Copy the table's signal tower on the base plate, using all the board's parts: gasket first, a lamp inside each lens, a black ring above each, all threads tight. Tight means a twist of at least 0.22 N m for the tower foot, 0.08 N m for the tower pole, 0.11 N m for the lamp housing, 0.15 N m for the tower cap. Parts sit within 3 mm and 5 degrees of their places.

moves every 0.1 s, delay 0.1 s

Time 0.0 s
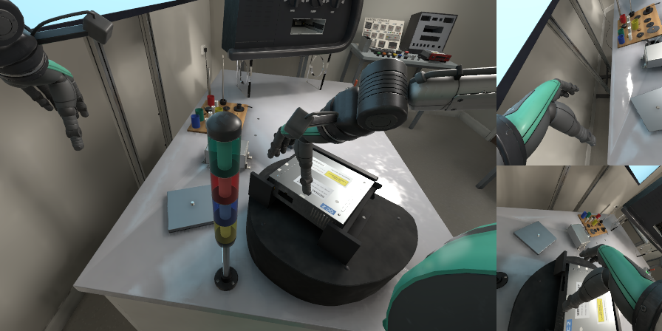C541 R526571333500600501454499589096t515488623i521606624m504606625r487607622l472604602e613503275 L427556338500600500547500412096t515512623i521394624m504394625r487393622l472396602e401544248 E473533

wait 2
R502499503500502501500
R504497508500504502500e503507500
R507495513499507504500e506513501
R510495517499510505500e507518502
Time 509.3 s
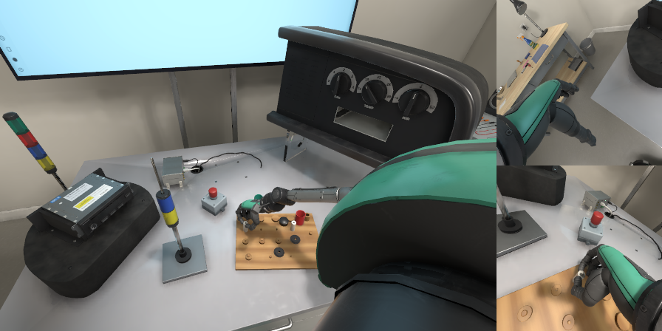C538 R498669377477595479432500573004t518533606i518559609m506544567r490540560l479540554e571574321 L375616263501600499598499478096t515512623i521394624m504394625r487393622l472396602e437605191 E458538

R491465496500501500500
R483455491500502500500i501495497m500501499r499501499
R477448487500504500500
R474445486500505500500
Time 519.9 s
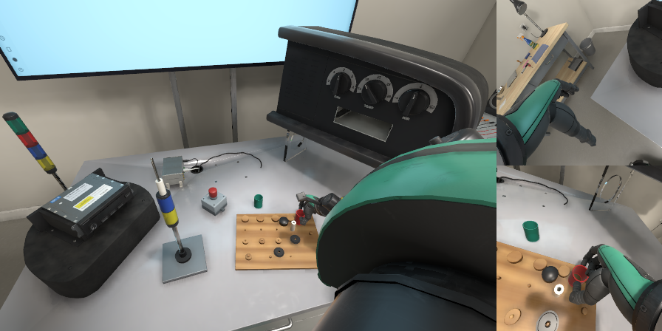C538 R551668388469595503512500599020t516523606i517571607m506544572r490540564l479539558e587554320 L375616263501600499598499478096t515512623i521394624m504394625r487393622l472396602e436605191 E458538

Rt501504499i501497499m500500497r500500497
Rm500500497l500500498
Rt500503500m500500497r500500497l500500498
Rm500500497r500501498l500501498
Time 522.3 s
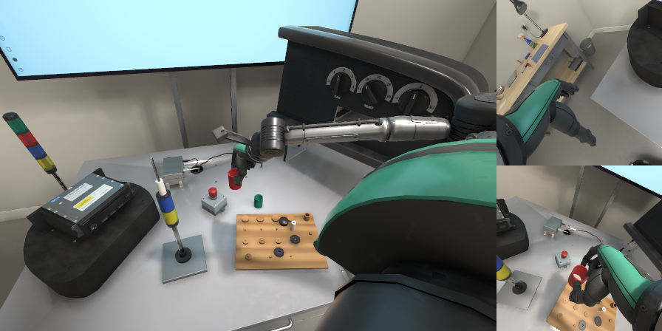C538 R487596365470595495483500599019t517524606i517570608m506545565r490542557l478541552e587540323 L375616263501600499598499478096t515512623i521394624m504394625r487393622l472396602e436605191 E458538

R456453484500494501500
R456453484500494500500
R456453484500494500500e454510523
R456454484500495500500
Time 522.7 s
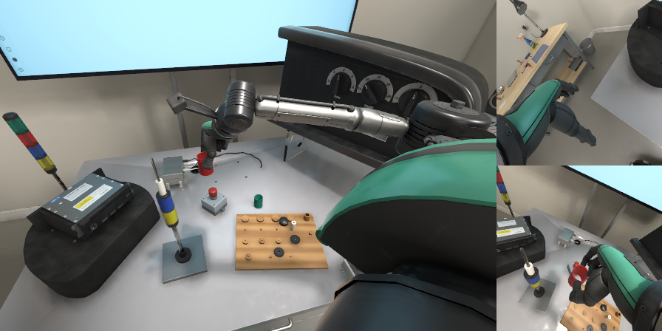C538 R471579359470595493476500597019t517524606i517570608m506545565r490542557l478541552e577545329 L375616263501600499598499478096t515512623i521394624m504394625r487393622l472396602e436605191 E458538

R459457485500495500500
R466466488
R475478491500498500500
R487489495
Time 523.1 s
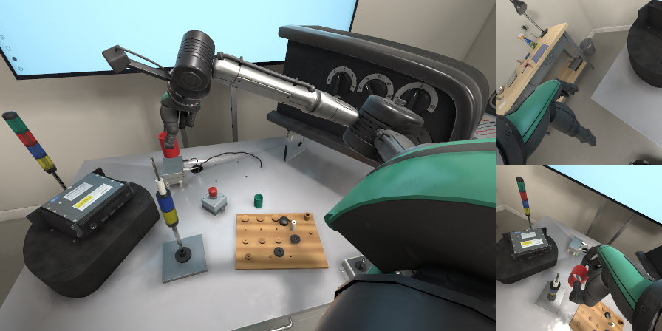C538 R454561353471595490469500595019t517524606i517570608m506545565r490542557l478541552e555546337 L375616263501600499598499478096t515512623i521394624m504394625r487393622l472396602e437605191 E458538

hold
hold
Ri501496498
hold
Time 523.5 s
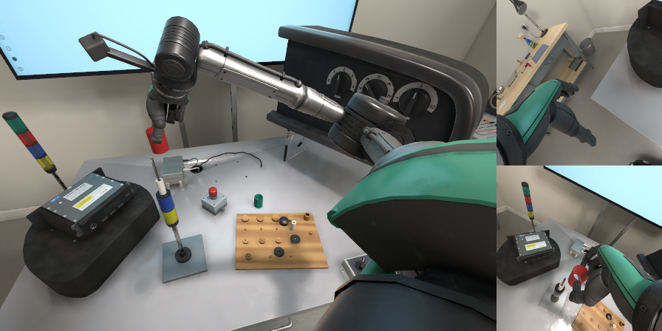C538 R452559352471595490469500595019t517524606i517570608m506545565r490542557l478541552e553546338 L375616263501600499598499478096t515512623i521394624m504394625r487393622l472396602e436605191 E458538

hold
R490503497
R482508494
R484519494
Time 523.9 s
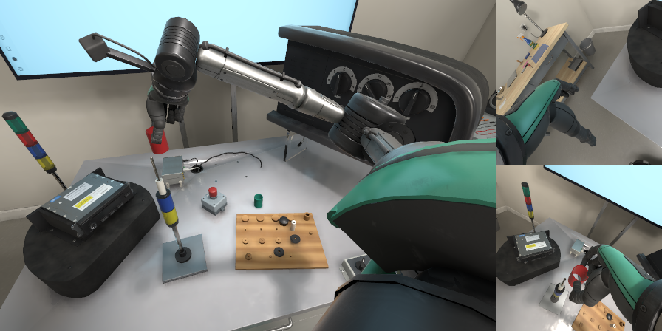C538 R450560351471595490469500595019t517524606i517570607m506545565r490542557l478541552e550547338 L375616263501600499598499478096t515512623i521394624m504394625r487393622l472396602e436605191 E458538

R492531496
R498543498
R500550499
R501548500e510513495
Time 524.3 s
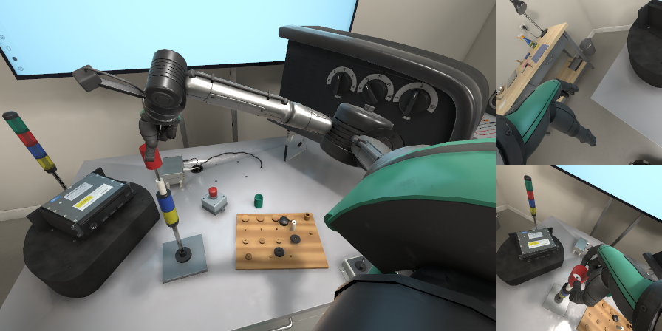C538 R446574350471595490469500595019t517524606i517570607m506545565r490542557l478541552e551553337 L375616263501600499598499478096t515512623i521394624m504394625r487393622l472396602e437605191 E458538

R500541500
R500527500
R500517499
R500507500
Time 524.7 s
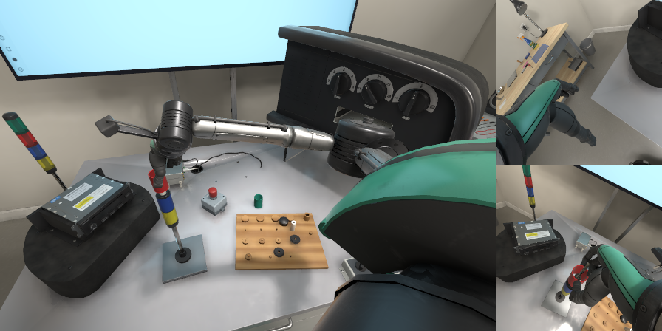C538 R446589350471595490469500595019t517524606i517570607m506545565r490542557l478541552e553557335 L375616263501600499598499478096t515512623i521394624m504394625r487393622l472396602e436605191 E458538

hold
hold
hold
R501501498499500501500
R501503496497500501500
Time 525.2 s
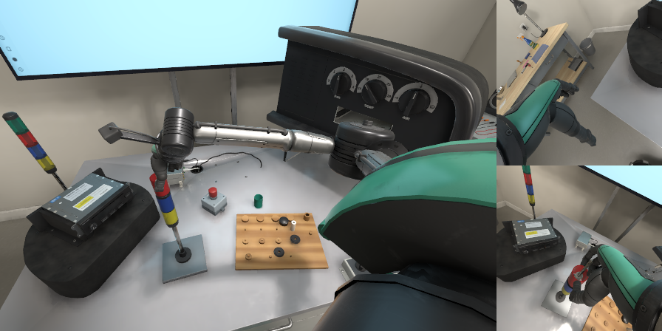C538 R446590350471595490469500595019t517524606i517570607m506545565r490542557l478541552e554557335 L375616263501600499598499478096t515512623i521394624m504394625r487393622l472396602e436605191 E458538

R501505497
R500505499
hold
Rt500503499i500497499
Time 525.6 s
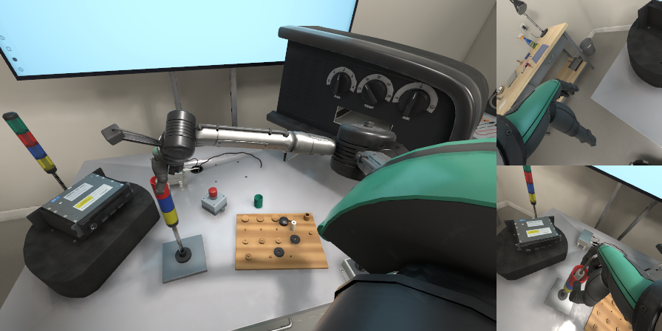C538 R446592349470595488469502595019t517524606i517570607m506545565r490542557l478541552e554557335 L375616263501600499598499478096t515512623i521394624m504394625r487393622l472396602e436605191 E458538

Rt500501500i500499500
Rt500499500i500501500
Ri500501500
Rt500498500i500502500
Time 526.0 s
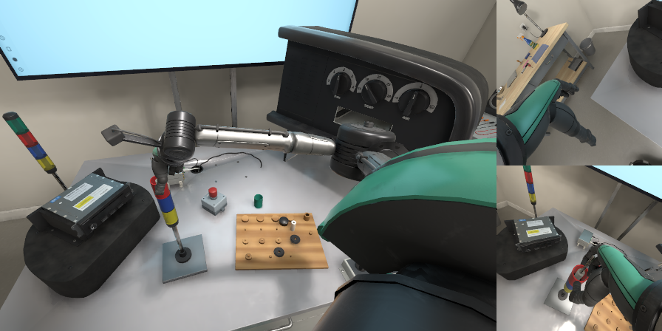C538 R446592349470595488469502595020t517523606i517571607m506545565r490542557l478541552e554558335 L375616263501600499598499478096t515512623i521394624m504394625r487393622l472396602e436605191 E458538

Rt500497500i500503500
Rt498494500i499506500m500500501r500500501l500499501
Rt499494501i499506501m500499505r500500502l500499504
Rm500500506r500498506
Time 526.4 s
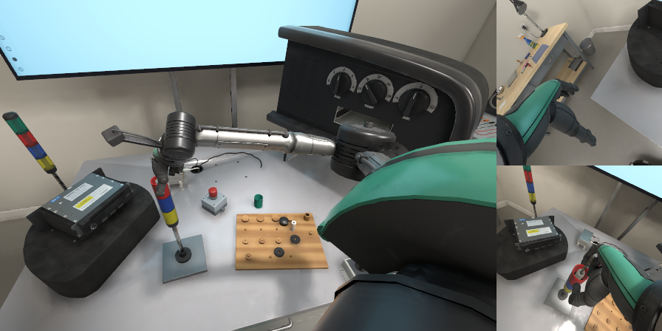C538 R446592349470595488469502595029t516517607i516577607m506544567r490542558l478540554e554558335 L375616263501600499598499478096t515512623i521394624m504394625r487393622l472396602e436605191 E458538

Rt500498501m500500506r500499505l500500503
Rm500500504r500500504
R500498500m500499503r500500502l500500502
R501497500r500500502
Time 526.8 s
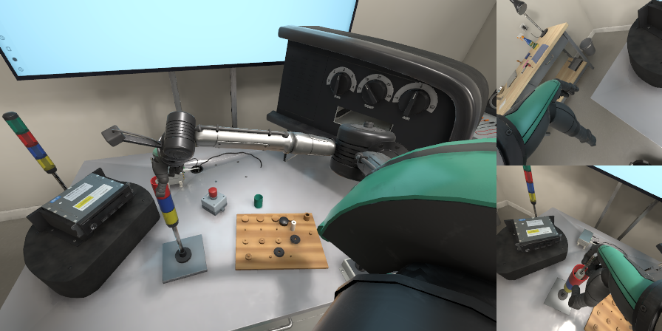C538 R446592349470595488469502595031t516515608i516579608m506544573r490541564l478540557e554558335 L375616263501600499598499478096t515512623i521394624m504394625r487393622l472396602e436605191 E458538

Rm500500501r500500502l501500501
hold
Rl501499501
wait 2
R510497503
R521495506
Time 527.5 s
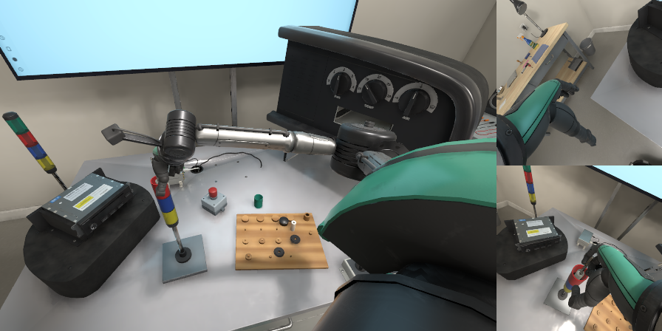C538 R447591349470595488469502595031t516515608i516579608m506544574r490541566l479539559e555557335 L375616263501600499598499478096t515512623i521394624m504394625r487393622l472396602e437605191 E458538

R528501507500501501500
R531512506500503501500i500499500
R539525506500507500500t500503500i500497499m500500499r500500499
R546535506500510499500t501501499i500499500m499500500r500499500
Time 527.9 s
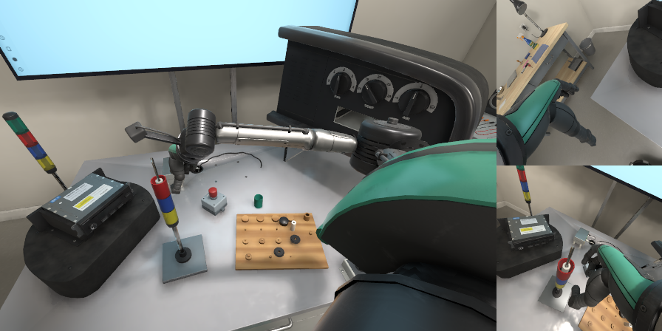C538 R458594352469594489472502596031t516515608i516578608m506544574r490541566l479539559e568554332 L375616263501600499598499478096t515512623i521394624m504394625r487393622l472396602e436605191 E458538

R551542506500512499500t500502499i500498499m500500499
R552543506500512500500t500500499i500501500m500500501
R552543506500513500500
R552542506500514499500t500499500
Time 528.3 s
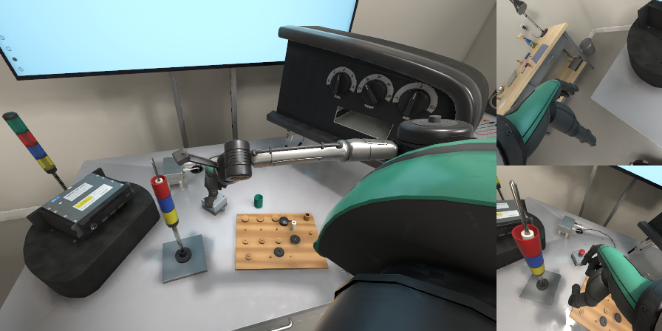C538 R479610355468594494488502599028t516517607i516577607m506544574r490540566l479539559e583548325 L375616263501600499598499478096t515512623i521394624m504394625r487393622l472396602e436605191 E458538

R552542507501514499500
R553542507501514499500
R553542507500514499500
R553541506500515499500
